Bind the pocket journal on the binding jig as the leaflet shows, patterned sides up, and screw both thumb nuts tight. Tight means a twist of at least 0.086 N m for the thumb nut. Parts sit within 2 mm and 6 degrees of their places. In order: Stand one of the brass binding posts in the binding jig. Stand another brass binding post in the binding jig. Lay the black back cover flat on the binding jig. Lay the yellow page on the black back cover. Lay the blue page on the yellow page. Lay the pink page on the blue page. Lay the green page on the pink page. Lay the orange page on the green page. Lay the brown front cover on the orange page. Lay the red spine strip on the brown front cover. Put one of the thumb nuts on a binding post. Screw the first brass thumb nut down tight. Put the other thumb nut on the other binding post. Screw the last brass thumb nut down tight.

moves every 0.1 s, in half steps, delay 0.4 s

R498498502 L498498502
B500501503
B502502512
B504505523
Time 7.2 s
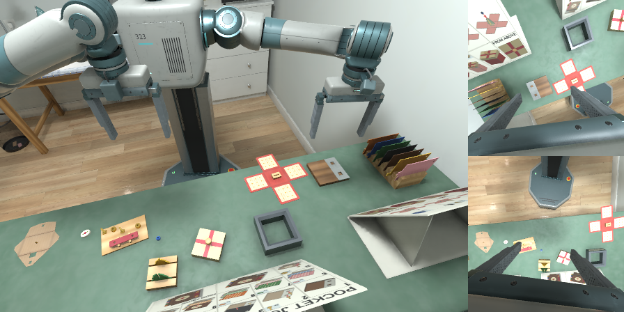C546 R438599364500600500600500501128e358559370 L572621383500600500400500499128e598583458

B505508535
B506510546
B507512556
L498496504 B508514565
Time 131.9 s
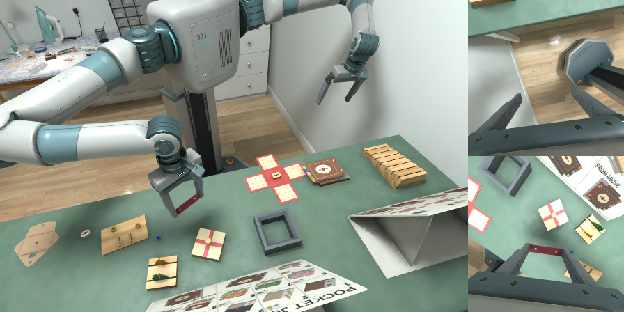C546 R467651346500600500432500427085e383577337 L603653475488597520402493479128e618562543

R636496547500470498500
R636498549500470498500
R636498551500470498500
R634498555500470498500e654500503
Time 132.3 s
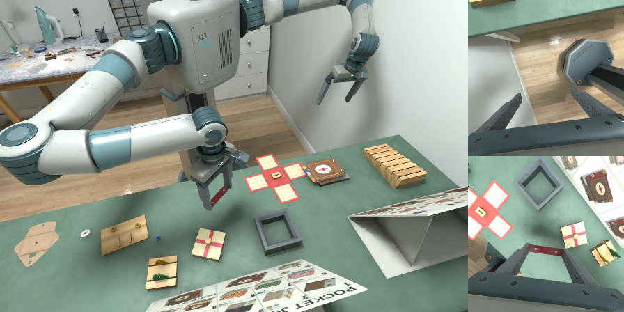C546 R489651353499600500445500417085e408579328 L603653475488597520402492479128e617562543

R634498557500468498500
R632498559498468498500
R632498559498468498500
R630498561500470498500
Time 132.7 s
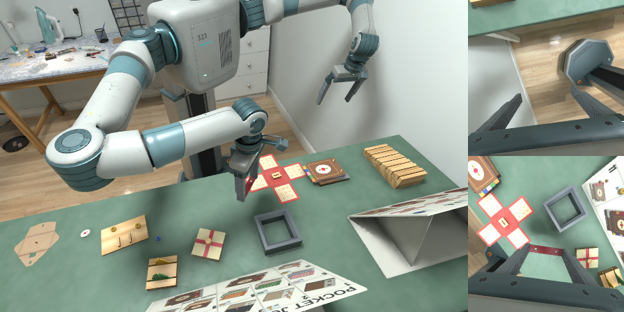C546 R512651361499600500460500408085e434580327 L603653475488597520402493479128e617562543

R628498563500470498500
R626498563500468498500
R626498565500468498500
R626498565500468498500
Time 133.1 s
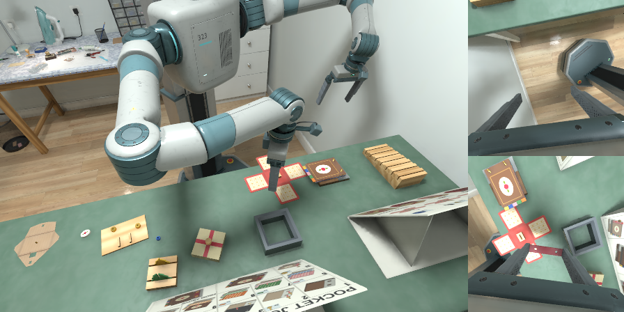C546 R533651370499600500477500403085e459580331 L604653476488597520402492479128e617562543

R626498567500468498500
R624502567500468498500
R620510562500470496500
R614522556500472496500
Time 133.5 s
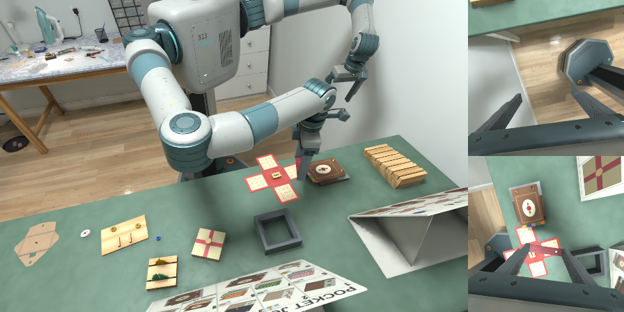C546 R554651380499600500494500400085e480581340 L604653476488597520402492479128e617562543

R604536548498474496500
R596548540498478498500
R580552530498482498500
R562552522500486498500
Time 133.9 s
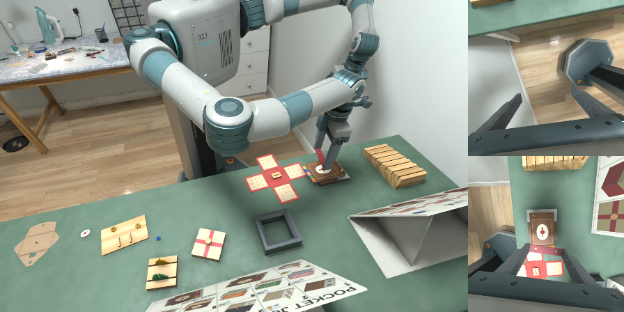C546 R574652391499600500512501401085e499582353 L604653476488597520402492479128e617562543

R536548512
R516542504
R504534500500498498500
R500524498
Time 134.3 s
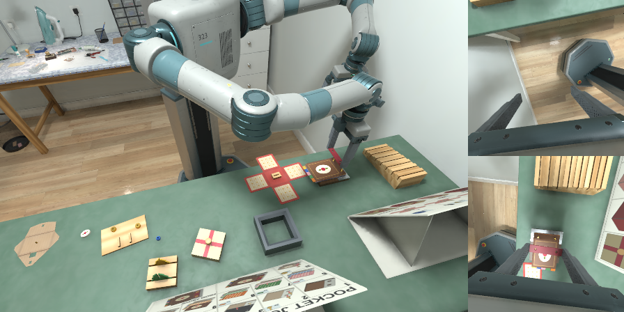C546 R589660397499600500523500403085e510586365 L604653476488597520402492479128e617562543

R498512500
hold
hold
hold
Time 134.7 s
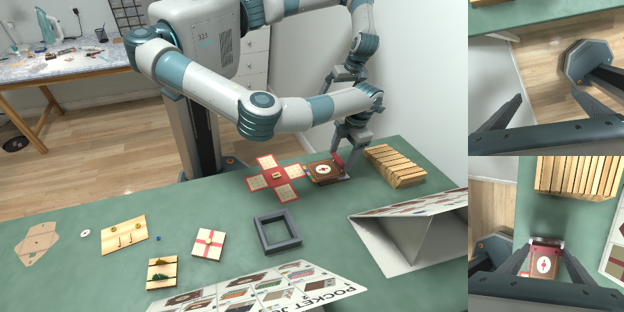C546 R591666398500600500525500403085e512589368 L603653475488597520402492479128e618562543

hold
hold
R496498500
R494498500
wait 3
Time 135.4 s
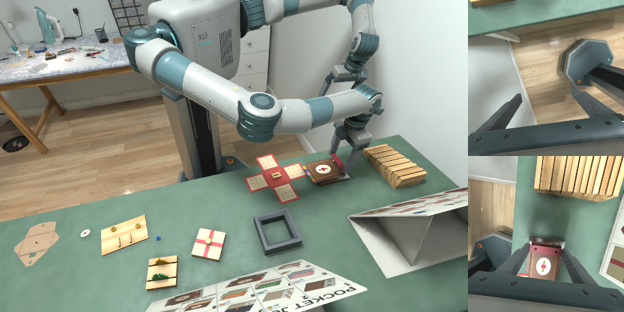C546 R591667398500600500525500403085e512590368 L604653476488597520402492479128e617562543

hold
R498498500
R498498498
R498500498
R498502498
R498506498
R496508500
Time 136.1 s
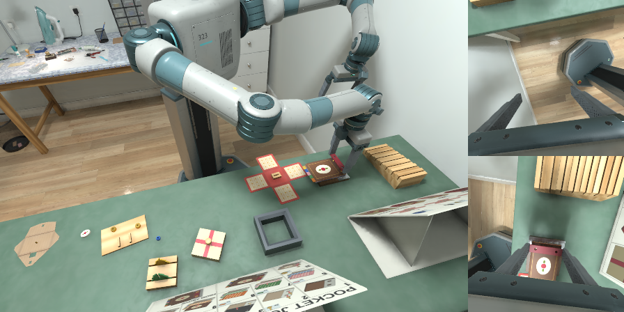C546 R591667397500600500525500403085e512590367 L604653476488597520402492479128e617562543

R496510500
R496510500
R498510500
R498510500
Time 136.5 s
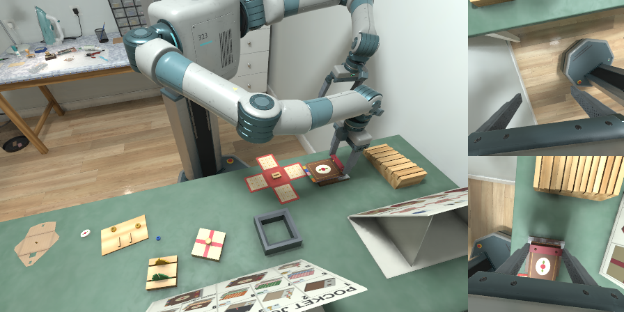C546 R591668397500600500525500403085e512591368 L604653476488597520402492479128e617562543

hold
R498504500
hold
hold
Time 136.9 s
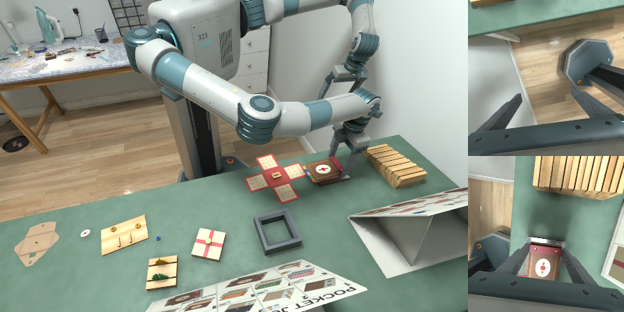C546 R591670397500600500525500403085e511592368 L604653476488597520402492479128e617562543

hold
R496498500498500500514
R496498500498500500510
hold
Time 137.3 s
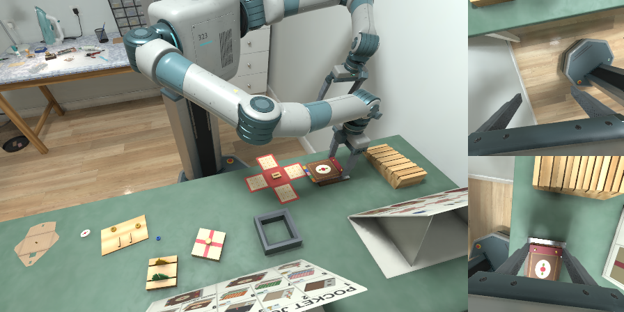C546 R591671397500600500525500403085e512592368 L604653476488597520402492479128e617562543

hold
hold
R498488500
R496476500
R488456498502498500500
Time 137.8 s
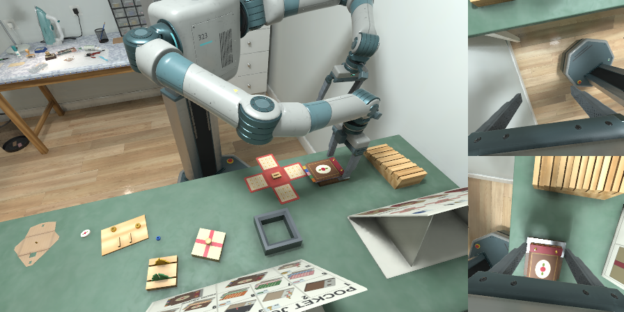C546 R591671397500600499525499403099e512592368 L604653476488597520402492479128e617562543

R474438492502496500460
R450424484502492500460
R426418478500490500461
R404424470500486500500
R388436464500484500500
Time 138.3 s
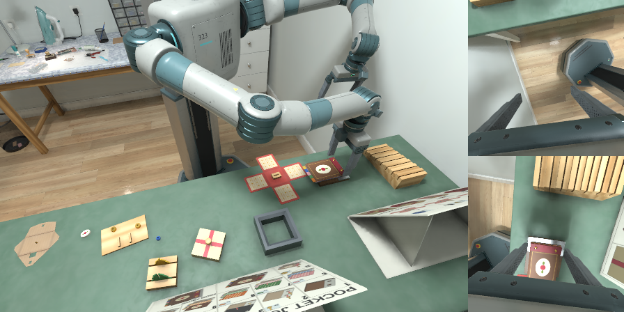C546 R590667397500600500526500403080e511589366 L604653476488597520402492479128e617562543

R378454458502482502500
R370472451500480502500
R366486447500478502500e390486424
R364496445500478502500
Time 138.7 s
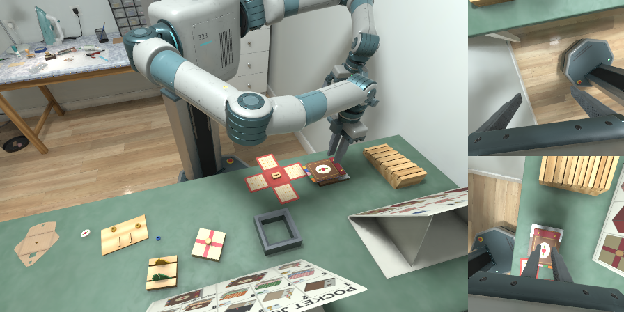C546 R579655393501600499531499405026e500582354 L604653476488597520402492479128e617562543

R362498445502478502500
R360500447502478502500
R360500447502478502500
R360500449500478502500
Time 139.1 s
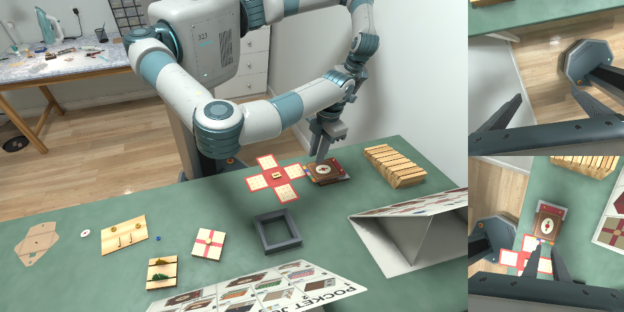C546 R559650385501600499542499409026e483579341 L604653476488597520402492479128e617562543

R360500451500478502500
R360500453500478502500
R360500453500478502500e356494475
R360500455500478502500e354492483
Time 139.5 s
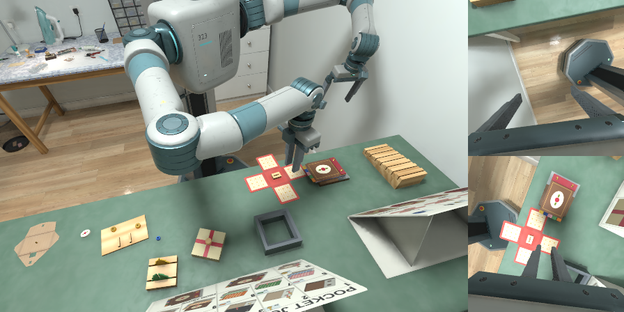C546 R537650377501600500553499415026e461579332 L604653476488597520402492479128e617562544

R360500455500478502500e354490493
R358500459500478502500
R358500459502480502500
R358500461502480502500
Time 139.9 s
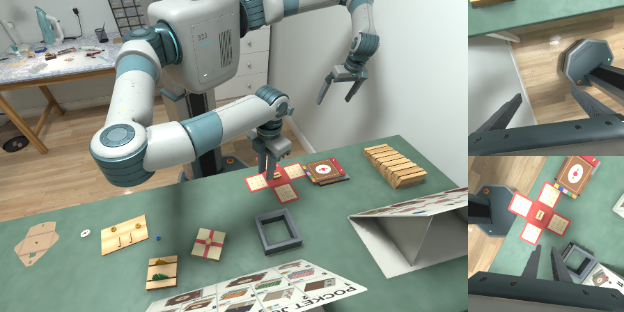C546 R515650369501600499563499422026e438578327 L604653476488597520402492479128e617562544

R358498463500480502500
R360498465500480502500
R360498465500480502500
R360498465500480502500
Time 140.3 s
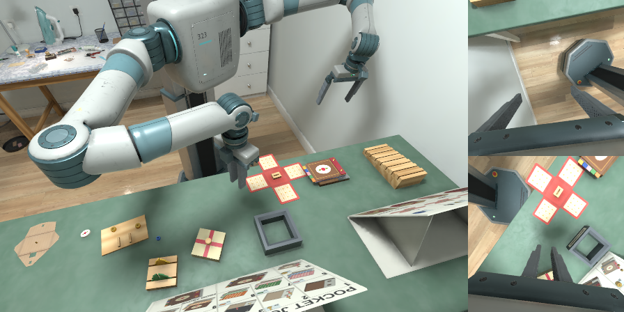C546 R493651362501600500572499430026e411577328 L603653475488597520402492479128e618562543

R358498467500480502500
R358500469500480502500
R358500469500480500500
R360502469498480500500
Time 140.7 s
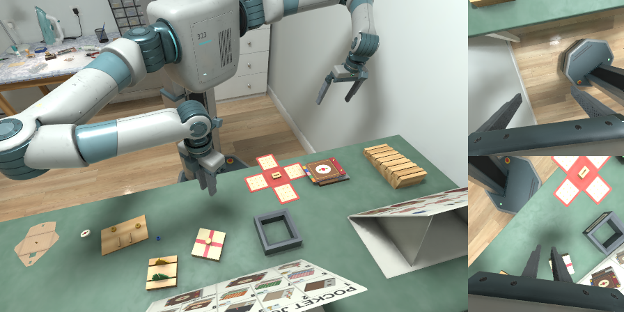C546 R470650355501600500579500439026e384576336 L603653475488597520402492479128e618562543

R366508469498480500500e382490606
R372518469498482502500e400496600 Le500504498
R382532470500484502500e420496588
R394542470500484502500e434496576
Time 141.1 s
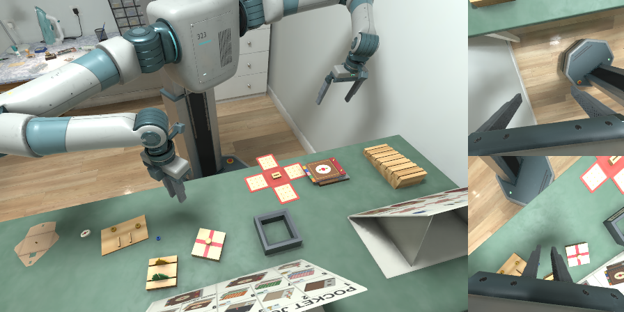C546 R448651350501600500586500448026e360574352 L603653475488597520402492479128e618562543

R412548476500486502500
R432550482500490500500
R456546490
R478540496
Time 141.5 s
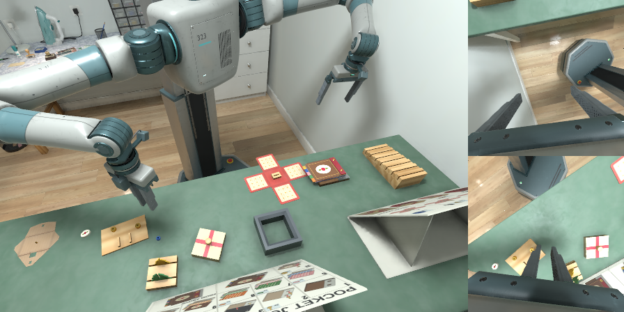C546 R427654345501600500590499457026e344573367 L603653475488597520402492479128e617562543

R492530498498498500500
R498522500
hold
R498504502
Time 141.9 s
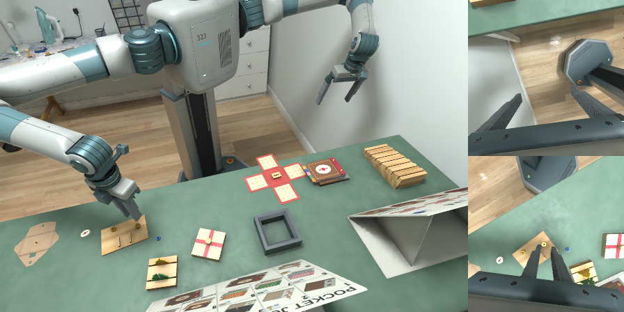C546 R417662341501600501593499462026e340572372 L603653475488597520402492479128e618562543

hold
hold
hold
hold
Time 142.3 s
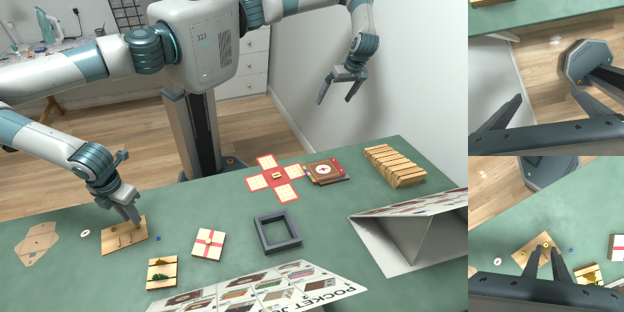C546 R416666341501600500593499463026e341572372 L603653475488597520402492479128e618562543

hold
R502498502
R504498502
hold
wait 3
